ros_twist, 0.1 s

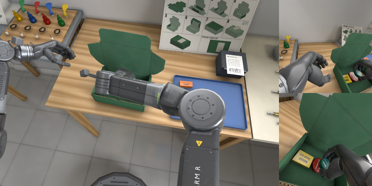R 589 -48 872, 0 0 -100, 94 -33 0, 32, tips 15 22 125, 21 69 126, 3 69 126, -13 62 121, -27 64 109. L 651 168 968, -14 -71 -69, -98 20 0, 30, tips 15 -24 124, 21 -69 125, 4 -69 125, -12 -70 122, -27 -71 109. Base. Camera 213 -151 1528, 46 3 -89, 4 -100 -1

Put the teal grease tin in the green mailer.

right_twist: {linear: {x: -0.001, y: 0.001, z: -0.068}, angular: {x: 0.00, y: 0.00, z: 0.00}}
right_gripper: {position: 0.017}
right_thumb: {thumb_x: 0.000, thumb_y: 0.000, thumb_z: 0.000}
right_index: {index_x: 0.000, index_y: 0.000, index_z: 0.000}
right_middle: {middle_x: 0.000, middle_y: 0.000, middle_z: 0.000}
right_ring: {ring_x: 0.000, ring_y: 0.000, ring_z: 0.000}
right_little: {little_x: 0.000, little_y: 0.000, little_z: 0.000}
left_twist: {linear: {x: 0.000, y: 0.000, z: 0.000}, angular: {x: 0.00, y: 0.00, z: 0.00}}
left_gripper: {position: 0.030}
left_thumb: {thumb_x: 0.000, thumb_y: 0.000, thumb_z: 0.000}
left_index: {index_x: 0.000, index_y: 0.000, index_z: 0.000}
left_middle: {middle_x: 0.000, middle_y: 0.000, middle_z: 0.000}
left_ring: {ring_x: 0.000, ring_y: 0.000, ring_z: 0.000}
left_little: {little_x: 0.000, little_y: 0.000, little_z: 0.000}
cmd_vel: {linear: {x: 0.000, y: 0.000}, angular: {z: 0.00}}
